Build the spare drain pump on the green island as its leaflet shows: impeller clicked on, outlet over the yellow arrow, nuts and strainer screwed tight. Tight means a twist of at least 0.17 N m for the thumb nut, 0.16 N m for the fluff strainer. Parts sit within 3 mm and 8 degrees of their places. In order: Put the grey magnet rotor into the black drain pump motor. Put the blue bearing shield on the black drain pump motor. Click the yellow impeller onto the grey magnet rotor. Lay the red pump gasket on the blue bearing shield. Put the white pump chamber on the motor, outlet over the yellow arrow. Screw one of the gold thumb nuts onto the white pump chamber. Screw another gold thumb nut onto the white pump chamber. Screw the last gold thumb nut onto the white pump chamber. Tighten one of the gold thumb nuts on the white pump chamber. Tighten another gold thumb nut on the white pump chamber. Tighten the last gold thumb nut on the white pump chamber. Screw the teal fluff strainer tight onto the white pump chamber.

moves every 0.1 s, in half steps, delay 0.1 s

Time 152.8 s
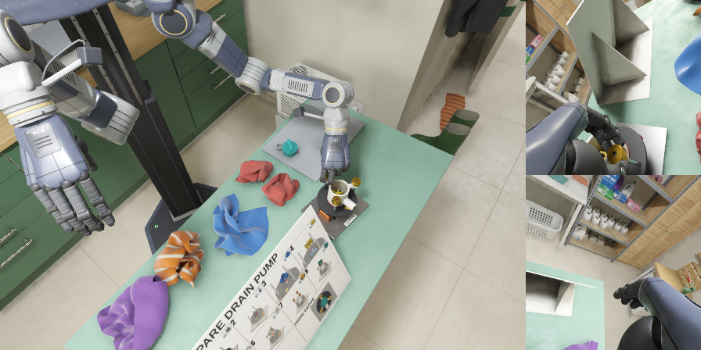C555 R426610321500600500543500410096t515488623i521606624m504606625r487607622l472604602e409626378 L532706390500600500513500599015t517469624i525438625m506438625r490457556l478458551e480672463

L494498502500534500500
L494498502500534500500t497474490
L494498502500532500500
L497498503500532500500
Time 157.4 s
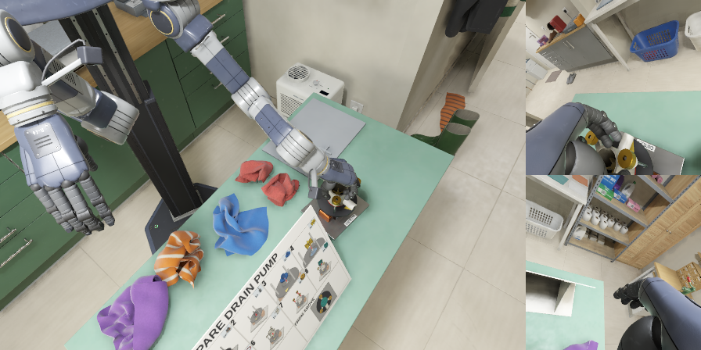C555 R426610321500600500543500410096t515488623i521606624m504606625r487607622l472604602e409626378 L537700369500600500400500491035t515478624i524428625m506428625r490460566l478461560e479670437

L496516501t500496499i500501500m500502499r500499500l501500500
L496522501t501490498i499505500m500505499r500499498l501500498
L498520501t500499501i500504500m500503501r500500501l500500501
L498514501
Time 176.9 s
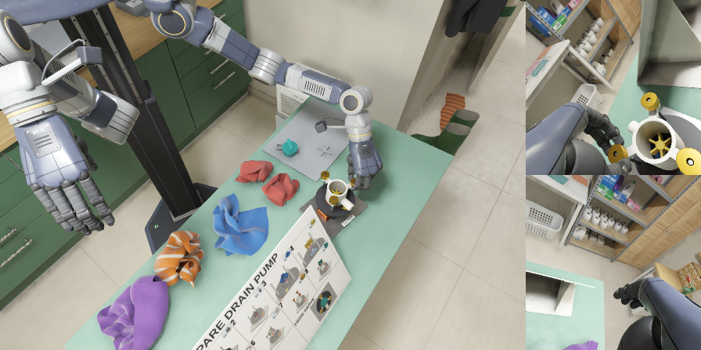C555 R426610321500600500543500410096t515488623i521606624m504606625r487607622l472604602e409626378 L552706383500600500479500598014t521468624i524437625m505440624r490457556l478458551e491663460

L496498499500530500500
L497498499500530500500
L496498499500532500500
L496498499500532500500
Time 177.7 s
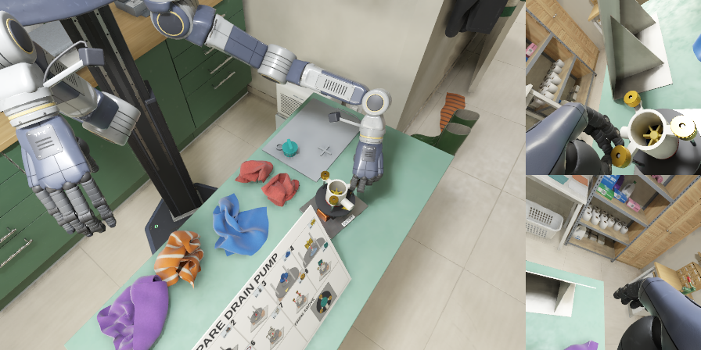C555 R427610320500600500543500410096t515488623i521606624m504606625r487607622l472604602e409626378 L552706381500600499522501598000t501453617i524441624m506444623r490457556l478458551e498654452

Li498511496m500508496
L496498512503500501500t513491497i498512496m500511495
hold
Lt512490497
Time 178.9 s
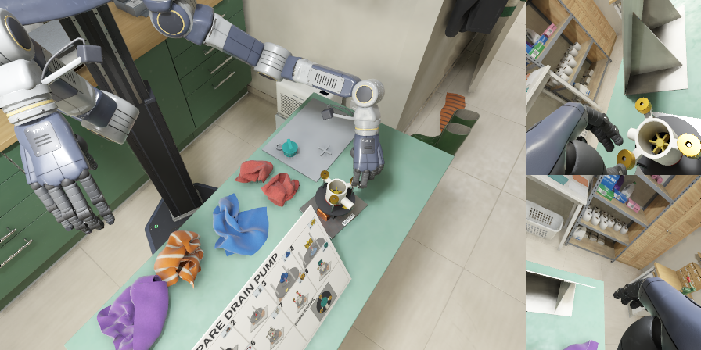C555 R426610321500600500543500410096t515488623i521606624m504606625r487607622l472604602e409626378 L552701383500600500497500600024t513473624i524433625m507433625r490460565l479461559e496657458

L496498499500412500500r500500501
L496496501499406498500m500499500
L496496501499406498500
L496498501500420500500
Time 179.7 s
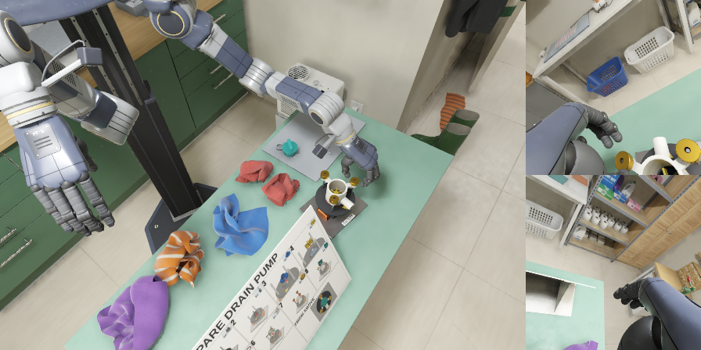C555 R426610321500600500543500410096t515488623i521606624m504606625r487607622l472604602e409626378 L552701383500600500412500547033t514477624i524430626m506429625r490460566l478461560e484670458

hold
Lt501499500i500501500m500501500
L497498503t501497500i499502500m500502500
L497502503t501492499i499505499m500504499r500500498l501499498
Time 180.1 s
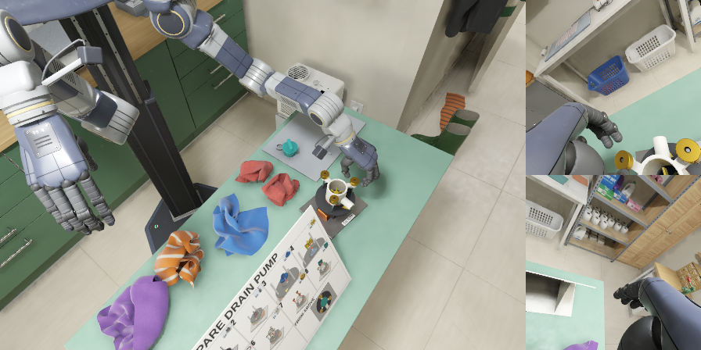C555 R426610321500600500543500410096t515488623i521606624m504606625r487607622l472604602e409626378 L552701383500600500412500547032t515477624i524430626m506430625r490460566l478461560e484670458

L498510505t500498500i500502500m500501500r500501500l501500500
L498516505t500501500r500500501e499500504
L497518503t500498501i500504501m500504501r500500501l500500501
L497514503i500505500
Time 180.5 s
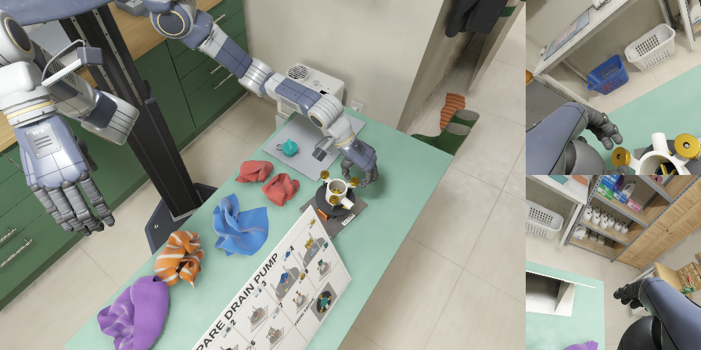C555 R426610321500600500543500410096t515488623i521606624m504606625r487607622l472604602e409626378 L552704383500600501412500547027t515474624i524433626m506431625r490460566l479461559e483670458

L496510501t500496500i500506500m500505500
Lt500495500i500507500m500506500
L498498501500510500500t499500500i500502500m500506500
L499498503500526500500t500498499i499503499m500501499
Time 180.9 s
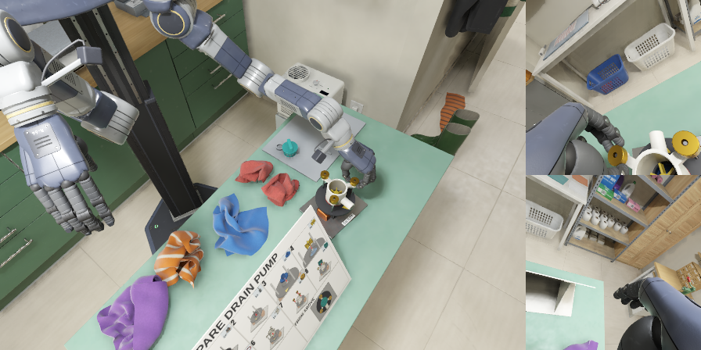C555 R426610321500600500543500410096t515488623i521606624m504606625r487607622l472604602e409626378 L552706383500600500412500548019t515471625i524438627m506437626r490460566l479461559e483671459

L497500503500534500500t501486496i498507497m500505497r500500498l500500499
L496498501500536500500t502475491i498512495m499509495r500500497l500500497
L496496501498536501500t503471489i498516494m499512495l501500497
L496496501498536501500t501472489r500500497
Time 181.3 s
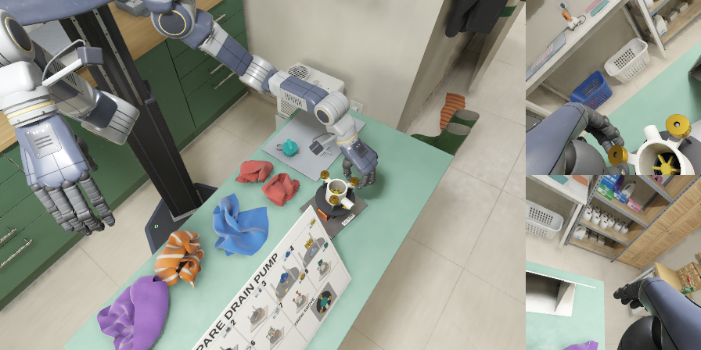C555 R426610321500600500543500410096t515488623i521606624m504606625r487607622l472604602e409626378 L552706384500600501428500569016t517470624i524438626m506439625r490460564l479461558e484669461

L496496499500538500500i497517494r500500497l501499498
L496496499499538498500t498473489l500500498
L496496501499536498500r500500497l500500498e520480504
L496496501500538500500t495473490l500500498
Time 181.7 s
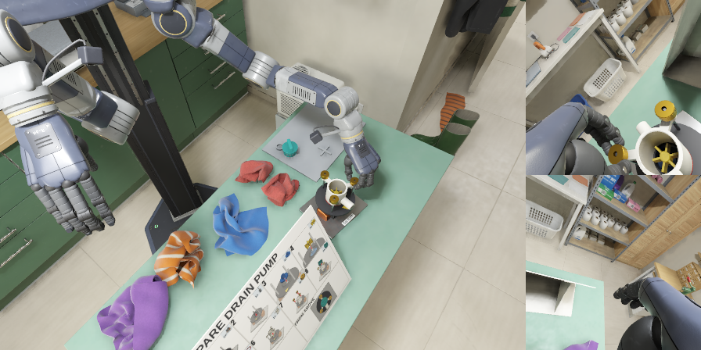C555 R426610321500600500543500410096t515488623i521606624m504606625r487607622l472604602e409626378 L552706384501600500452500588015t521469624i524438626m505441624r490460560l479460555e488666463

L496496499500538500500m501509496r500499497l500499498
L493496498500538500500
L493496498500528500500t495473489i497519493m501507496r500499498l500499498
hold
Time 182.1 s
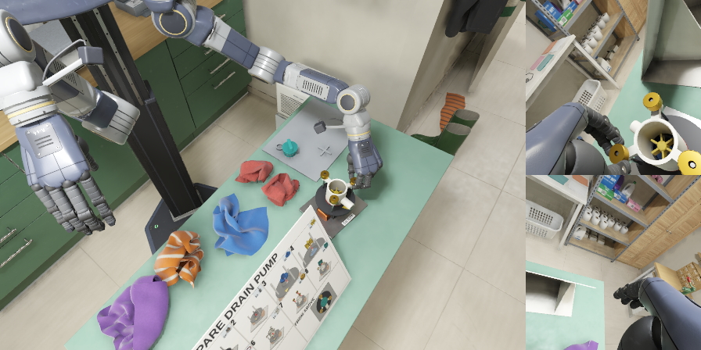C555 R426610321500600500543500410096t515488623i521606624m504606625r487607622l472604602e409626378 L552706384501600500475500597015t520469624i524437626m506441624r490459558l479459553e491663462

L494498500500504500500
Lt493473489i497518493r499499499l500499499
Lt496474490i497517494m500507497
L494498500501496502500t496487496i498508497m500504498r500499500
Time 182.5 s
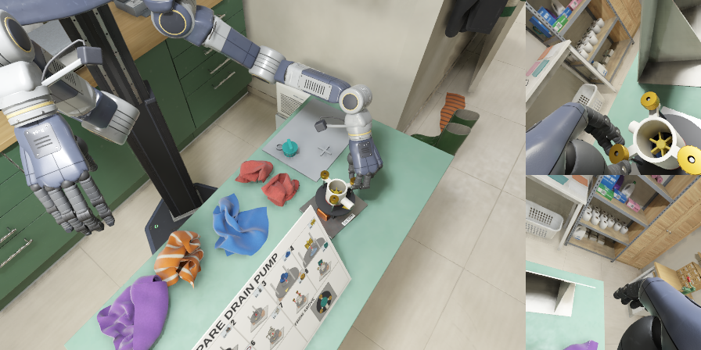C555 R426610321500600500543500410096t515488623i521606624m504606625r487607622l472604602e409626378 L552706384501600500477500597015t520469624i525438626m506441624r490459557l478458551e492662462

L494498500501488502500t500501500i499500500m500499500r501501501l500501501
L494498500500484500500t500502500i500498500m500498500
L494498500500482500500t500500499i500499500m501500500
L494488502500482500500t500500499i500499500m500499500
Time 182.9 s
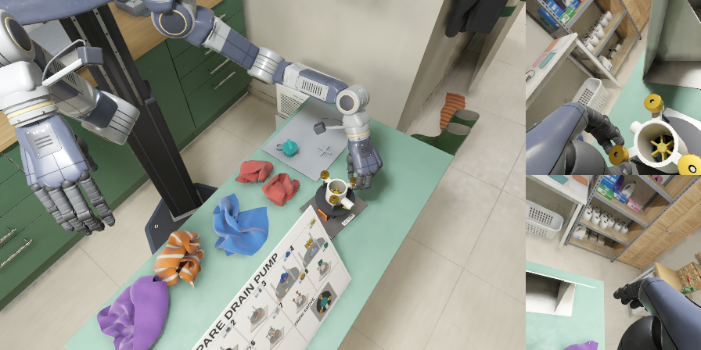C555 R426610321500600500543500410096t515488623i521606624m504606625r487607622l472604602e409626378 L552706383500600500468500595019t520472625i525436626m506439624r491459557l478459552e491663462

L494474502500484500500t500502500i500497500m500498500
L481470507502480499500t498509500i500491499m500490499r499500503l500500502
L461472516502472499500t497507501i499492500m500489500r499501504l500500503e474520522
L438482522500466500500t497504500m500492500l501501503e454536527
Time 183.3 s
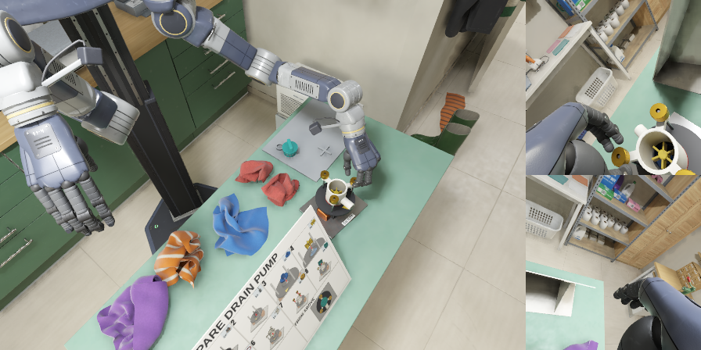C555 R426610321500600500543500410096t515488623i521606624m504606625r487607622l472604602e409626378 L549701384500600500454500589030t519476624i525431625m506433624r490460559l478459553e488665464

L423492527500464500500t497500500i499499500m500498501r500500505l500500502e436548522
L426498526500468500500l501502503e434544512
L441500520500474500500l501501503e446534504
L462502511502472499500r500500502l501501503e462522494
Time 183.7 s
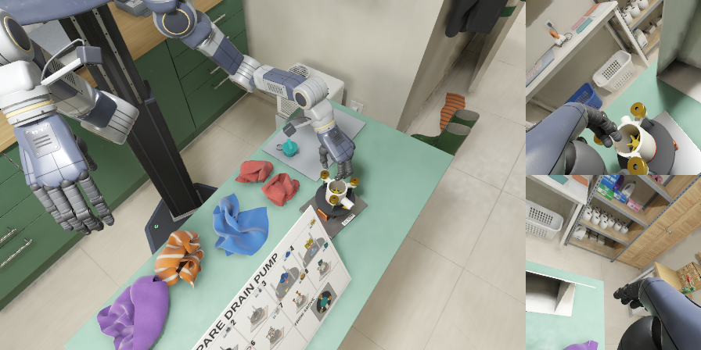C555 R426610321500600500543500410096t515488623i521606624m504606625r487607622l472604602e409626378 L534700390500600499433501574035t515478624i524428626m506428625r490460564l478461557e475674469

L485500505502464499500e482512485
L496498501501460502500r500500501l500500502
L498500501501462502500l500500501
L496498499500474500500
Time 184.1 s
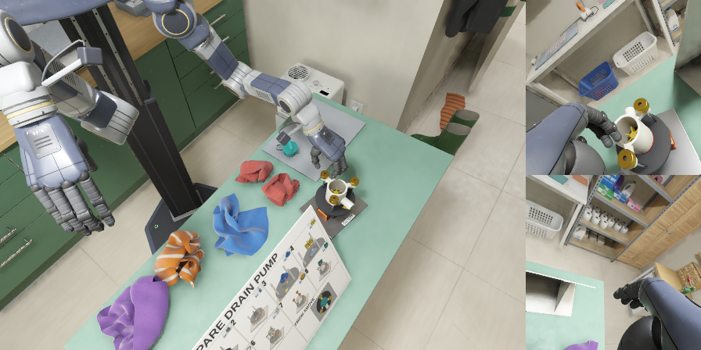C555 R426610321500600500543500410096t515488623i521606624m504606625r487607622l472604602e409626378 L531700391500600500415500553035t515478624i524428625m506428625r490460566l479461559e469678466

L496498501499488498500
hold
L496498501
Li500501500m500501500
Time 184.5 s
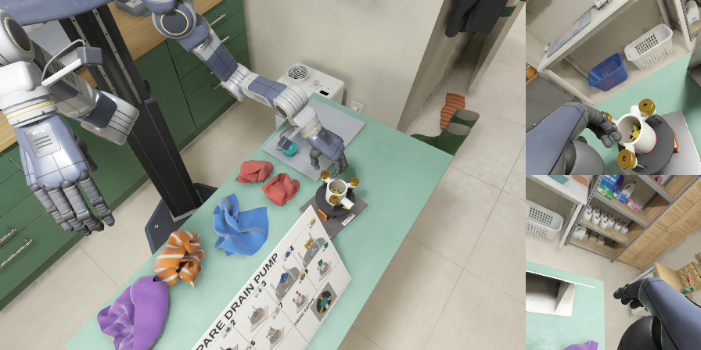C555 R426610321500600500543500410096t515488623i521606624m504606625r487607622l472604602e409626378 L531700391500600500411501545035t515478624i524428625m506428625r490460566l479461560e468679465

L498500501t500497500i500502500
L498504501t500490498i500505499m500504499r500500498l500500498
L496512501t500497500i500502500m500502500r499500500l501500500
L496522501t500491498i500505499m500505499r500500498l500500499
L496522501t500499501i500503500m500504500r500500501l500500501
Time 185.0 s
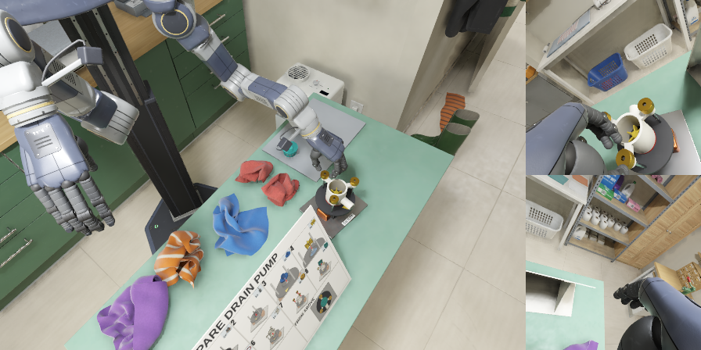C555 R426610321500600500543500410096t515488623i521606624m504606625r487607622l472604602e409626378 L531702391500600500411500545025t515472623i524432625m506431625r490460565l479461558e468679465

L496516501i500504501
L498510501t500504501i500503501m500503501
Li500504500m500504500
L498500501500510500500t500503500i500507499m500504500
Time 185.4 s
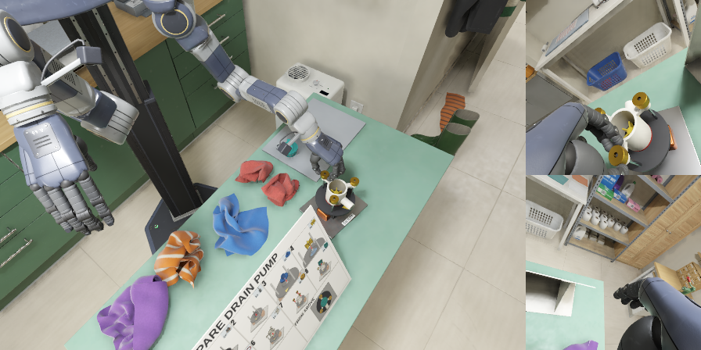C555 R426610321500600500543500410096t515488623i521606624m504606625r487607622l472604602e409626378 L531706391500600500411500546022t515472624i524435626m506435625r490460566l478461559e465680464

L496498501500526500500i500502500m500505500
L497498503500536500500t501493499i499503499m500502499e513490519
L495498504500538500500t502481495i498508497m500506497r500500498l501499498
L494498502500538500500t503472491i498513495m499510495r500500497
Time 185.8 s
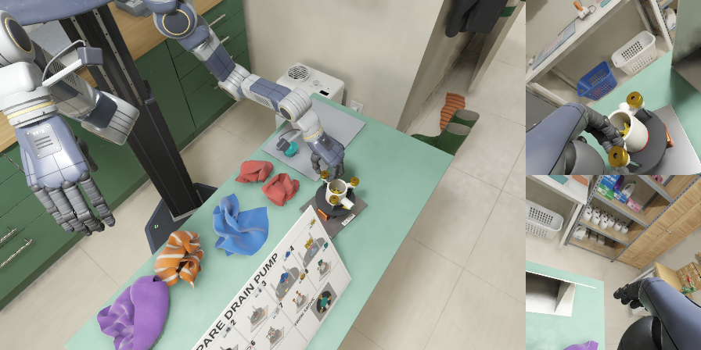C555 R426610321500600500543500410096t515488623i521606624m504606625r487607622l472604602e409626378 L532706391500600500420500560021t515474624i524438626m506439625r490460566l478461559e466679467

L496498501500538500500i498515494m499512494l501500497
L496498499500538500500t501475491i498517494m499512495r500500497l500500498
L496498499500540500500m500511495r500500497l500500498
L496496499500540500500t498475490l500500498
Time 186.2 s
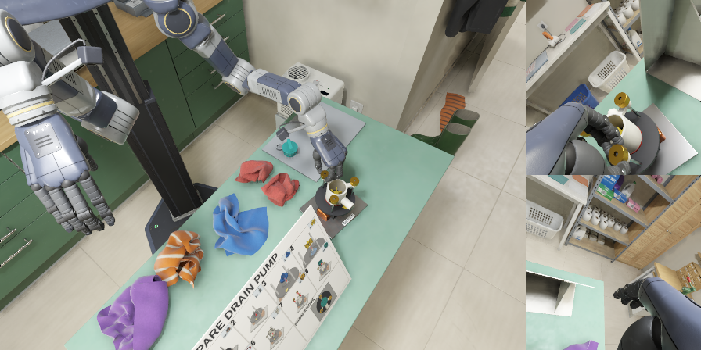C555 R426610321500600500543500410096t515488623i521606624m504606625r487607622l472604602e409626378 L531706391500600500441500580015t519470624i524438625m505441624r490460563l479461556e470677470

L496496501500538500500t496475490r500500497l501499498
L496498501498538501500
L494498500498538501500t494475490m501509496r500499497l500499498
L493496498500530500500e527482505
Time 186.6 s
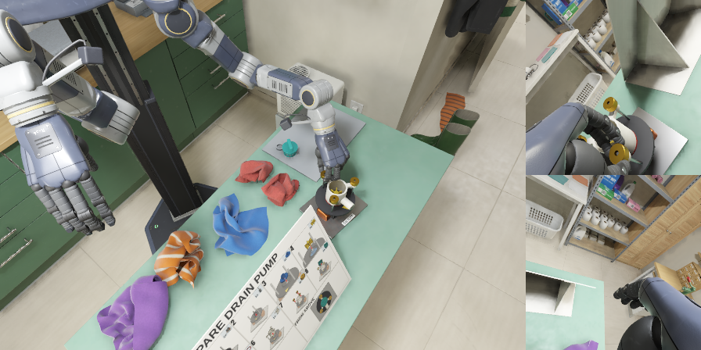C555 R426610321500600500543500410096t515488623i521606624m504606625r487607622l472604602e409626378 L532706391500600500467500594014t519469624i525437626m505442624r490460560l479460554e475673472

L491496499i496519493m501507497r500499498l500500498
hold
Lt495475490m500506497r500499499l500499498
hold
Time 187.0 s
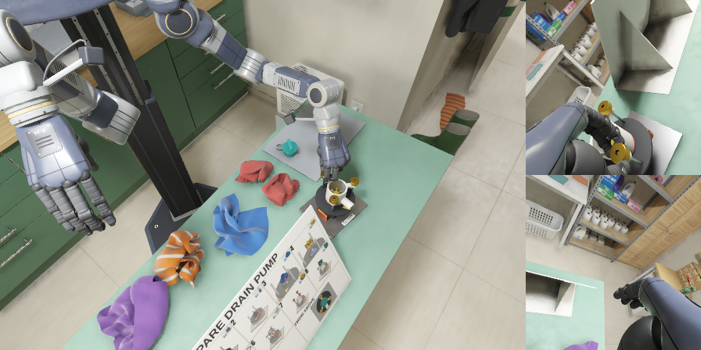C555 R426610321500600500543500410096t515488623i521606624m504606625r487607622l472604602e409626378 L532706391500600500479500598014t519469624i525437626m506443624r490459557l479459552e478671473

L489496500500510500500
L491498499500524500500t494476490r499499499
L489498500500534500500
L489496500500536500500
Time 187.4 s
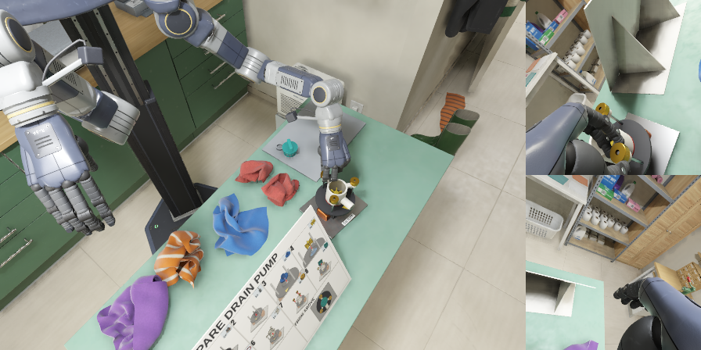C555 R426610321500600500543500410096t515488623i521606624m504606625r487607622l472604602e409626378 L532706391501600500490501599013t514468623i525437626m505444623r490458556l478458551e480670473

L487496500501536502500
L485496501501534502500t507480493i496523491m500505498r500499500
L484496503503526501500t512482494i497518494m500507497
hold
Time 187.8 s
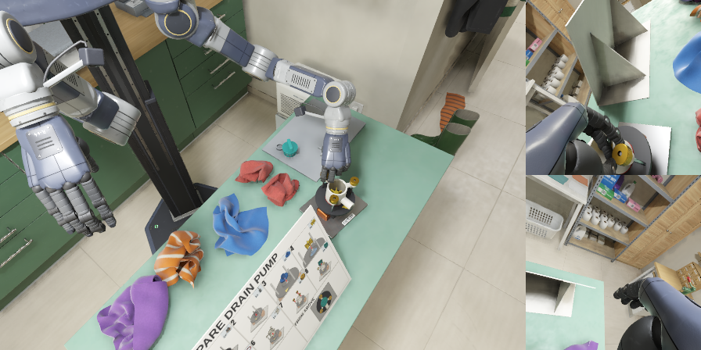C555 R427610321500600500543500410096t515488623i521606624m504606625r487607622l472604602e409626378 L533706390501600499514501599000t505458619i525440625m506447622r490457556l478458551e485666471

Lt511484495i496515495m500508497
Lm499510496
L493502511t510486494i497514494m499511495
Lt510485494i497516494m498513494
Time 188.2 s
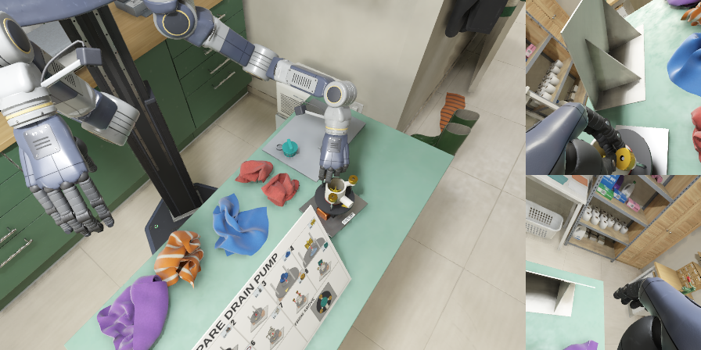C555 R426610321500600500543500410096t515488623i521606624m504606625r487607622l472604602e409626378 L532705389501600499518501598000t508453619i524444625m507444624r490457556l478458551e486665470

L493496509503496501500t509490496i498512495m499510495r500500501l500500501
L493484509503488501500t508504502i499501499m500499499r500501502l501502503
L493476511500482500500t506519504i500489500m501487501r500501505l501502507e496500512
L493474511500480500500t505521504i500487500r500502508l501502507
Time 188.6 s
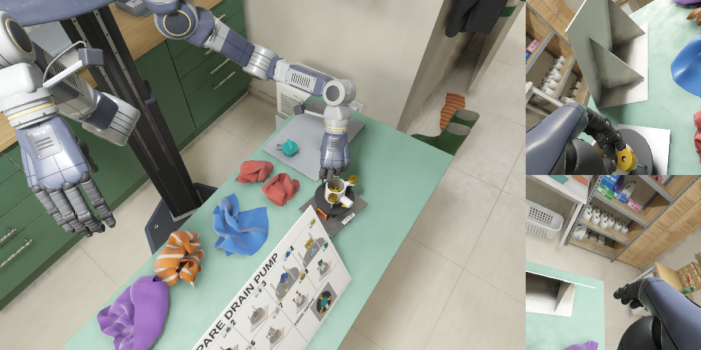C555 R427610321500600500543500410096t515488623i521606624m504606625r487607622l472604602e409626378 L532704390500600500512500599000t508455620i524442626m506443624r490458558l478459552e486666471

L488476508501486502500t508518504i500492499m500492501
L494480502500492500500t503507502i499497500r500501504l500501502
L497480503502492499500t502502501i499499500m500499500l500500502
L496476508502486499500r500500501l500500501
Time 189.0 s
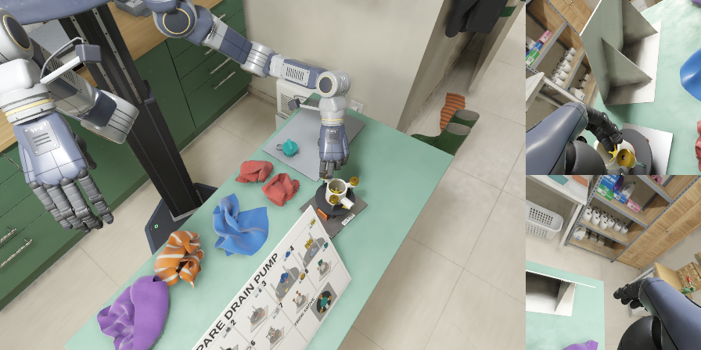C555 R426610322500600500543500410096t515488623i521606624m504606625r487607622l472604602e409626378 L530699391500600499503501600026t515474624i524433625m506433625r490459565l479461559e485666473

L492476520500478500500i500499500
L483482531500470500500m500499500
L479490537500466500500
L477498538500464500500
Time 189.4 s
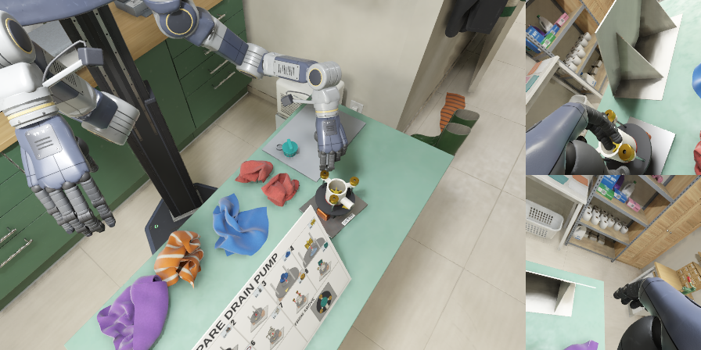C555 R426610321500600500543500410096t515488623i521606624m504606625r487607622l472604602e409626378 L529695396500600500484500599028t515475625i524432625m506432625r490459566l478461560e480669476

L477504538500464500500
L479508537500464500500e434538493
L479510537500464500500e424544469
L479510537502464499500e418542452
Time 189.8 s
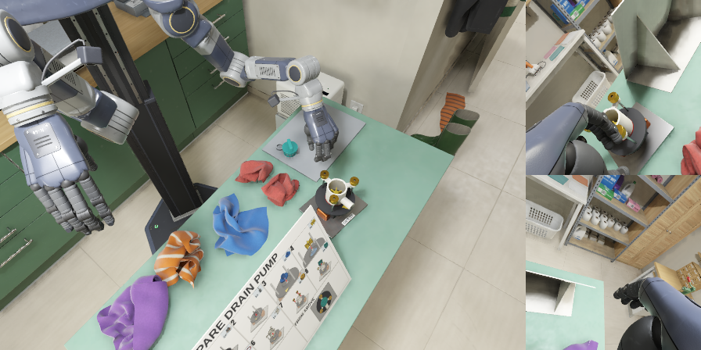C555 R426610321500600500543500410096t515488623i521606624m504606625r487607622l472604602e409626378 L524696404500600499457501590028t515475625i524432625m506432625r490459566l478461560e466677478

L479510537502464499500e418536446
L479512537500464500500e421528443
L480514539500464500500e423520444
L480514539503464501500e427510449
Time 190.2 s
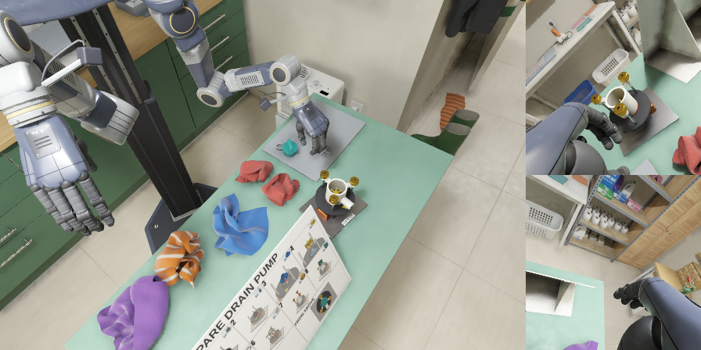C555 R426610321500600500543500410096t515488623i521606624m504606625r487607622l472604602e409626378 L520699412500600499433501574028t515475625i524432625m506432625r490459566l478461560e447685466

L479516537503464501500
L481516536502464499500
L481516536502464499500
L480516534500464500500e445494477
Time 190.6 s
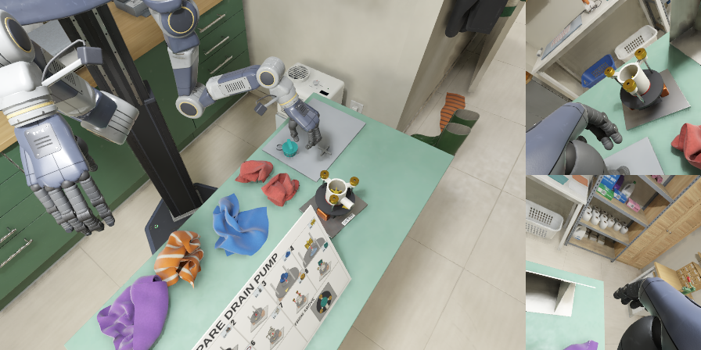C555 R426610321500600500543500410096t515488623i521606624m504606625r487607622l472604602e409626378 L517703421500600500415500552028t515475625i524432625m506432625r490459566l478461560e431686455

L481516536500464500500
L481518536502464499500
L481520536502464499500
L480520534500464500500
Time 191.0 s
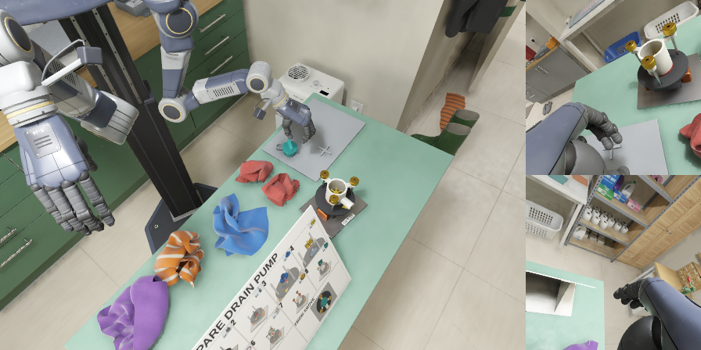C555 R426610321500600500543500410096t515488623i521606624m504606625r487607622l472604602e409626378 L513707429500600500403500526028t515475625i524432625m506432625r490459566l478461560e418684450

L481522532500464500500
L483524531500464500500
L485524529500466500500
L486524522502470499500e478490497
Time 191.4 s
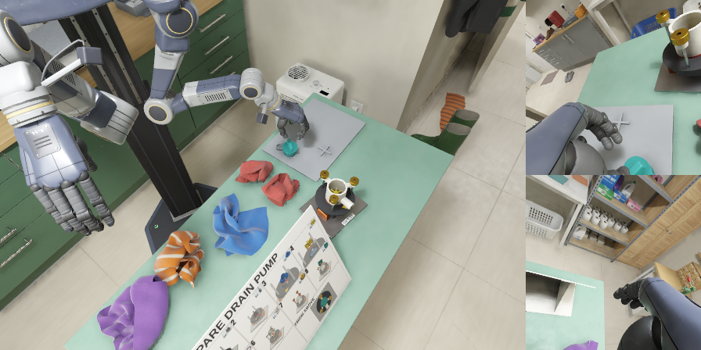C555 R426610321500600500543500410096t515488623i521606624m504606625r487607622l472604602e409626378 L509713436500600500400500495028t515475625i524432625m506432625r490459566l478461560e407680444

L491520516502476499500e487494505
L493514511500484500500e494498500
L496508506500492500500
hold
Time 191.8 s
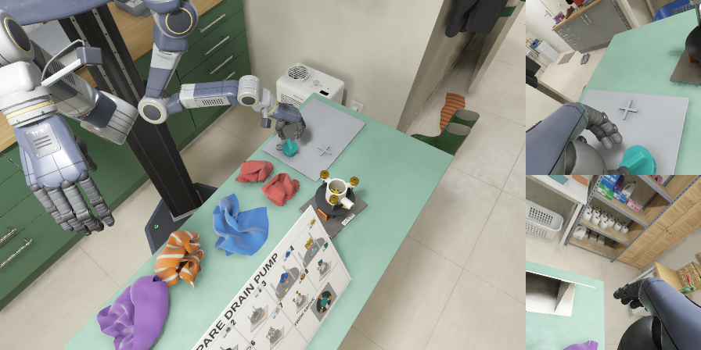C555 R426610321500600500543500410096t515488623i521606624m504606625r487607622l472604602e409626378 L508717439500600500402500482028t515475625i524432625m506432625r490459566l478461560e405679444

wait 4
L499500503
hold
L499498503
hold
hold
L498506501
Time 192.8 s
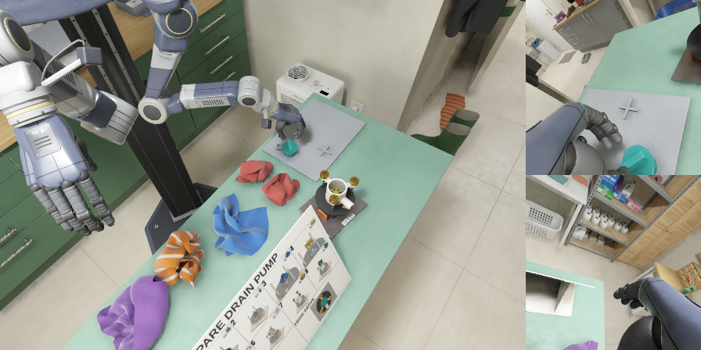C555 R426610321500600500543500410096t515488623i521606624m504606625r487607622l472604602e409626378 L508717439500600500402500482028t515475625i524432625m506432625r490459566l478461560e405679444

L498514501500498500500
L499524503
L499532503500498500500
L498536501
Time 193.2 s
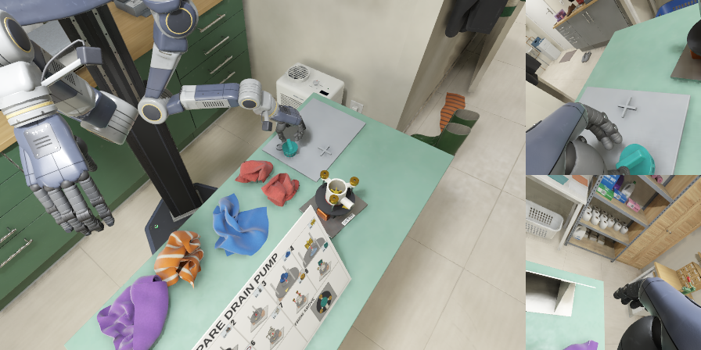C555 R426610321500600500543500410096t515488623i521606624m504606625r487607622l472604602e409626378 L508720439500600501402500481028t515475625i524432625m506432625r490459566l478461560e405679444

L496534501500498500500
L497524503
L499512503
L498504501
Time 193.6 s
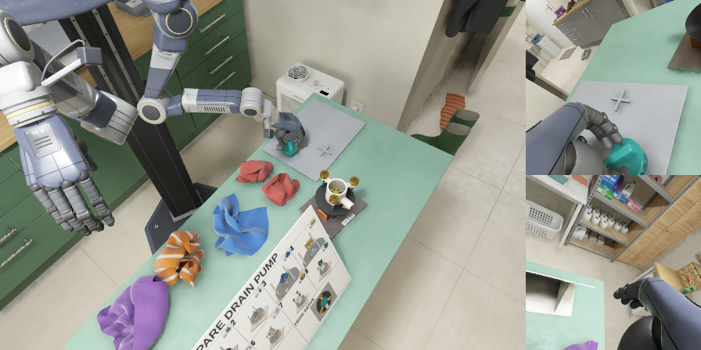C555 R426610321500600500543500410096t515488623i521606624m504606625r487607622l472604602e409626378 L508728439499600501402500480028t515475625i524432625m506432625r490459566l478461560e404679444

hold
hold
Lt500495500i500504500m500504500
Lt500494500m500505500
Lt500494500i500505500
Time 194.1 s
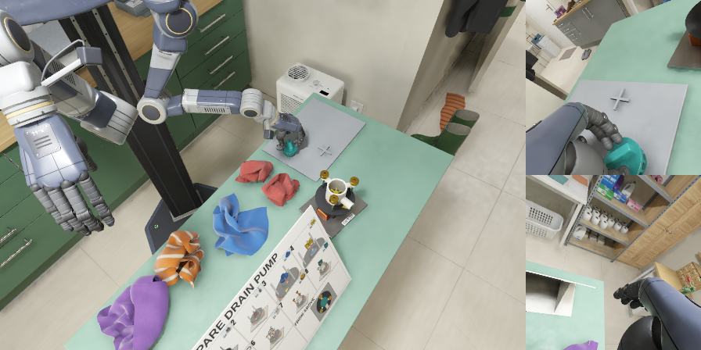C555 R426610321500600500543500410096t515488623i521606624m504606625r487607622l472604602e409626378 L508728439500600501402500480024t515472625i524433625m506433625r490459566l478461560e404679444

Lt500495500i500505500m500505500
Lt500495500i500505500m500505500
Lt500495500i500505500m500505500
Lt500495500i500505500m500505500
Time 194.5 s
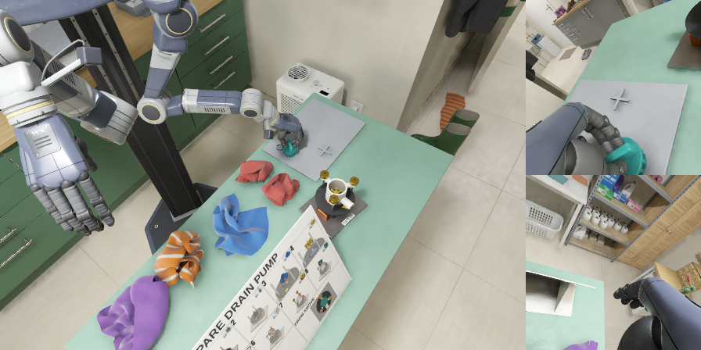C555 R426610321500600500543500410096t515488623i521606624m504606625r487607622l472604602e409626378 L508728439500600501402500480012t515466625i524439625m506440625r490459566l478461560e404679444

Lt500499500i500505500m500501500
Lt500495498i500502499m500502499
Lt501489496i499503498m500504498r500500498l500500498
Lt501484494i499505497m500506497r500500497l501500497
